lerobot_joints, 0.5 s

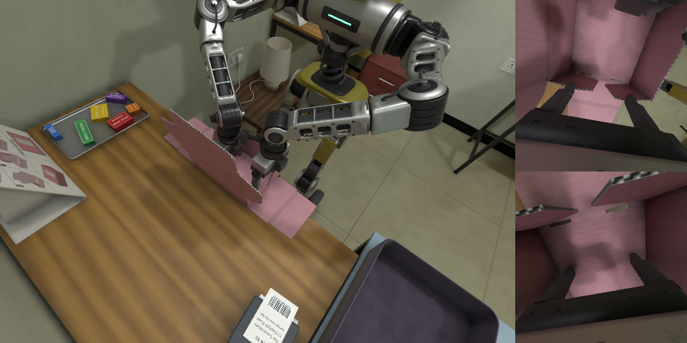R joints 86 14 -121 75 -85 59 -30, 480 -74 795, 0 0 -100, -100 -1 0, 100. L joints 95 19 -116 81 -79 67 -31, 482 83 875, -3 0 -100, -100 -1 3, 91. Torso joints 427. Base. Camera 869 283 1500, -50 -30 -82, -64 76 11
{"right_j1.pos": 86.2, "right_j2.pos": 14.4, "right_j3.pos": -120.5, "right_j4.pos": 75.2, "right_j5.pos": -85.1, "right_j6.pos": 58.7, "right_j7.pos": -30.0, "right_grip.pos": 91, "left_j1.pos": 94.6, "left_j2.pos": 18.8, "left_j3.pos": -116.3, "left_j4.pos": 80.8, "left_j5.pos": -79.1, "left_j6.pos": 67.3, "left_j7.pos": -31.3, "left_grip.pos": 83, "t1.pos": 427.3, "forward.pos": 0.0, "left.pos": 0.0, "turn_left.pos": 0.0}

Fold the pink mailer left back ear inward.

{"right_j1.pos": 97.1, "right_j2.pos": 27.9, "right_j3.pos": -118.5, "right_j4.pos": 89.0, "right_j5.pos": -82.8, "right_j6.pos": 64.5, "right_j7.pos": -33.4, "right_grip.pos": 91, "left_j1.pos": 93.4, "left_j2.pos": 18.7, "left_j3.pos": -118.0, "left_j4.pos": 82.2, "left_j5.pos": -82.5, "left_j6.pos": 64.1, "left_j7.pos": -28.6, "left_grip.pos": 74, "t1.pos": 426.6, "forward.pos": 0.0, "left.pos": -0.1, "turn_left.pos": 0.0}
